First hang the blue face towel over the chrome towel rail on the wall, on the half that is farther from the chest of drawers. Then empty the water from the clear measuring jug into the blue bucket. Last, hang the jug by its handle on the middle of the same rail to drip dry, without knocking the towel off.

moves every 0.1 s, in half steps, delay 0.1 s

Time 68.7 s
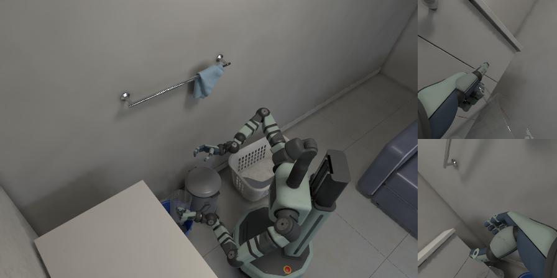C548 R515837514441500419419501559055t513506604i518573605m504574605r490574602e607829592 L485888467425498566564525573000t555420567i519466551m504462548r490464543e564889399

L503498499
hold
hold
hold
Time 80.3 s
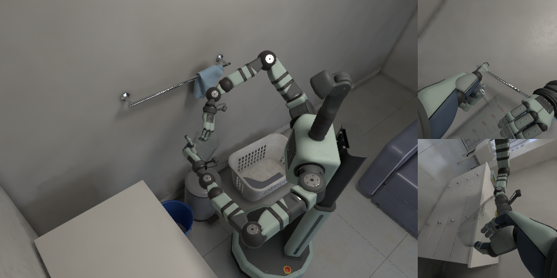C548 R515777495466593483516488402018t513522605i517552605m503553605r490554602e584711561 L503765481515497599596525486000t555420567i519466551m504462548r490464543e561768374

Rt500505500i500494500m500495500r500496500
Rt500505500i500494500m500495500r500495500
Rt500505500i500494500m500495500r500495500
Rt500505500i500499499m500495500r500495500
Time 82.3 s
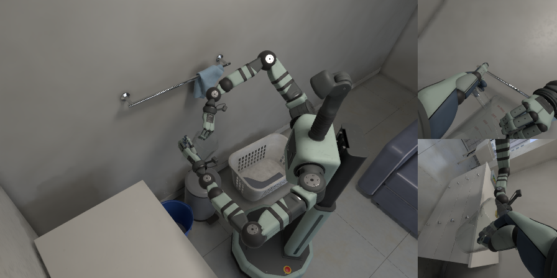C548 R515777495466593483516488402000t513532604i517543606m502542605r489545602e584711561 L503765481515498599596525486000t554420567i519432588m504430593r489434588e561768374

hold
hold
hold
hold
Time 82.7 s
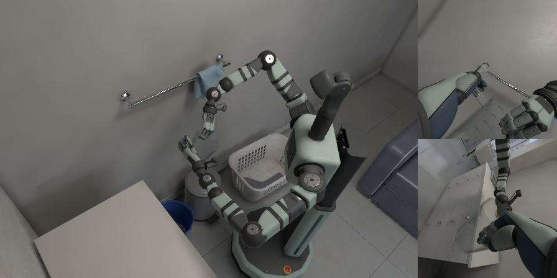C548 R515777495466593483516488402000t513532604i517543606m502542605r489545602e584711561 L503765481515498599596525486000t554420567i519433588m504430593r489434588e561768374

hold
L499498497
Rt503529484r501496499 L494498490
L487496478
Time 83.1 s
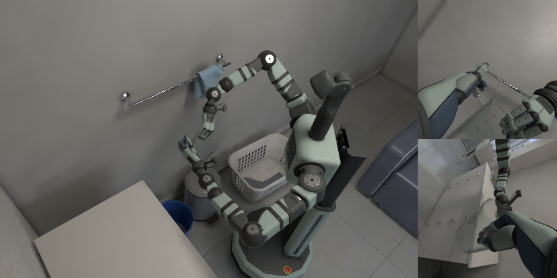C548 R515777495466593483516488402000t513532604i517543606m502542605r489545602e584711561 L502765481515498599596525486000t554420567i519433588m504430593r489434588e561768374

Ri499480490 L479494465
L472490457
R504498502t502528485r501495498 L466486447
R504496504499504502500 L465480445
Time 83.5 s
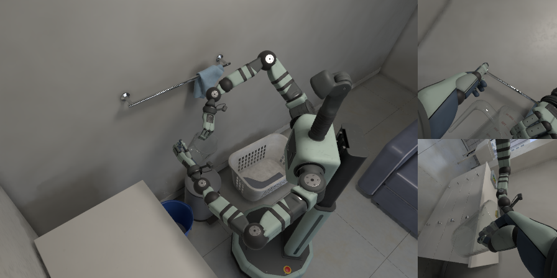C548 R515777495466593483516488402000t513533604i517544606m502542605r490545603e584711561 L497764473515497599596525486000t554420567i519433588m504430593r489434588e563766372

R507492508496508504500 L466474443
R512486513491514504500 L471474450
R516482517488520505500 L478478462e500498500
R520478523487526509500e539506546 L486484475
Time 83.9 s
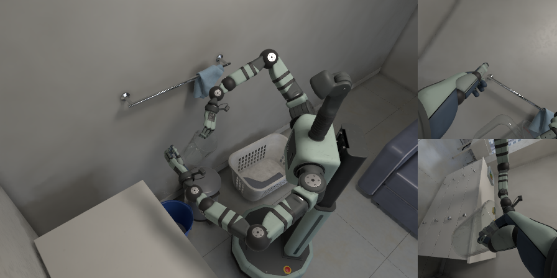C548 R516775496463591483508484402000t513533604i517544606m502542605r490545603e586711564 L489759461515497599596525486000t554420567i519433588m504430593r489434588e564763370

R522476527484530510500 L495492484
R522474527484530510500 L501494494
R521474526482532509500 L501496498
R522476524482532509500
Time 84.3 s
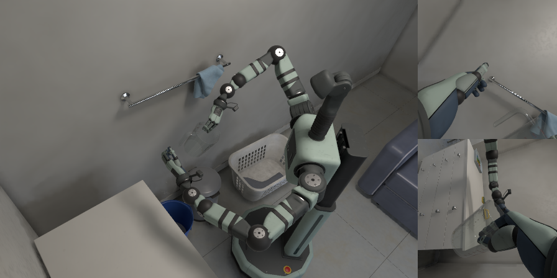C548 R520770502453586482488473404000t513533604i517544606m502542605r490545603e597712574 L487758458515497599596525486000t554420567i519433588m504430593r489434588e565763369

R522476524484532510500
R519474525487532509500
R516472526487532507500
R510466530490532506500
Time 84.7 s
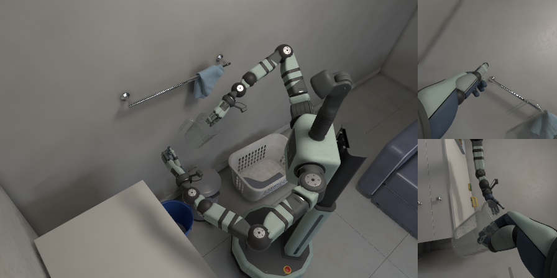C548 R524765508443581485467461414000t513533604i517544606m502542605r490545603e607714582 L487758458515497599596525486000t554420567i519433588m504430593r489434588e565763369

R503460530493534505500
R496454534496536503500e521494502
R494450535499536502500e513498502
R490448538499536502500e504492496
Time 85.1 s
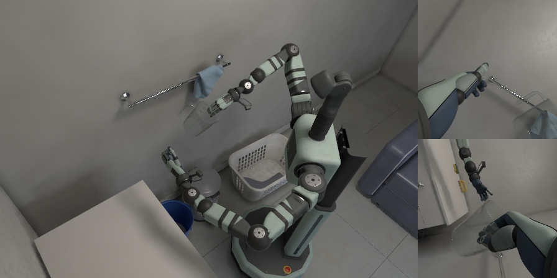C548 R523756515439579497448456427000t513533604i517543606m502542605r490545603e615714584 L487758458515497599596525486000t554420567i519433588m504430593r489434588e564763369

R490448538500536500500t502527486i498479489m503491495e498486490
R490448538500538500500e491480482
R488448537500538500500m501492496e486478479
R490452533502534501500t501528486i498480490m497495498r500494497e485476477
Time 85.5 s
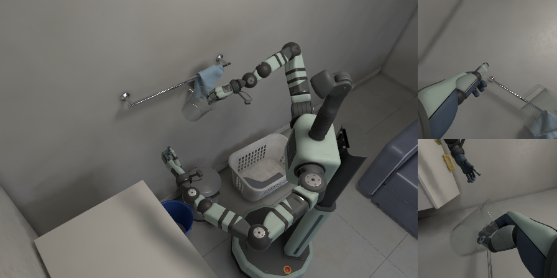C548 R520745524440579514430456444000t513532604i518543606m507542605r490545603e615711582 L487758459515497599596525486000t554420567i519433588m504430593r489434588e564763369

R491456531502530501500e484476474
R494464526500526500500m499493496e484482479
R497472519500520500500e485484481
R498480513502514501500
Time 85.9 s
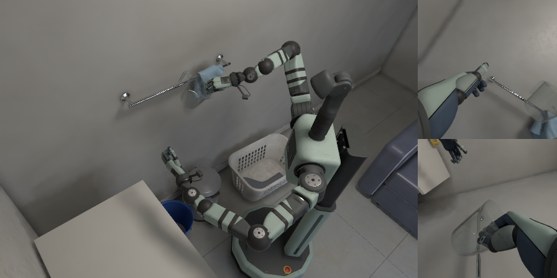C548 R518737531445579526419456460000t513532604i517543606m503542605r489544602e613707578 L487758458515497599596525486000t554420567i519433588m504430593r489434588e564763369

R501488507501508503500
R502494505
hold
hold
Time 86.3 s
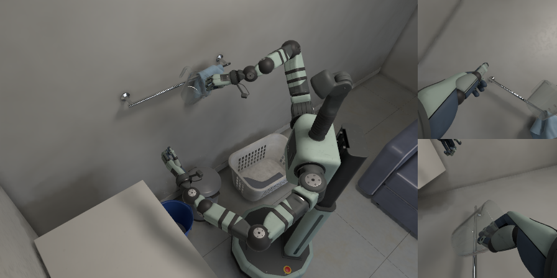C548 R518735533445578529418456464000t513532604i517543606m503542605r489544602e612705576 L487758458515497599596525486000t554420567i519433588m504430593r489434588e564763369

R503498499
hold
hold
R501502503499502502500
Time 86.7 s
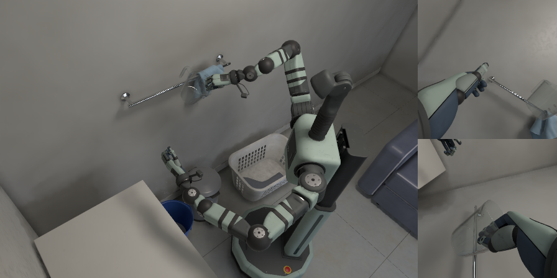C548 R518735532445579529418456464000t513532604i517543606m503542605r489544602e612705576 L487758458515497599596525486000t554420567i519433588m504430593r489434588e564763369

R496506507497506501500
R491514513493510501500
R484520519490514502500
R482528522489514504500
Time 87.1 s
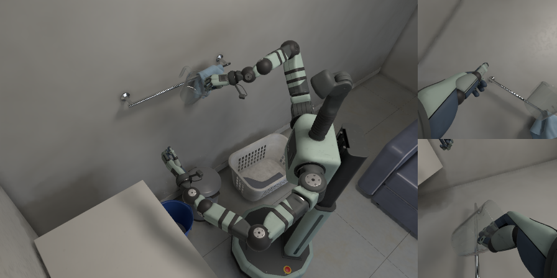C548 R516737535447579529416454471000t512532604i517543606m503542605r489544602e611705576 L487758458515497599596525486000t554420567i519433588m504430593r489434588e564763369

R482532522492512503500
R486534520495508502500
R489534517496504503500
R492536516
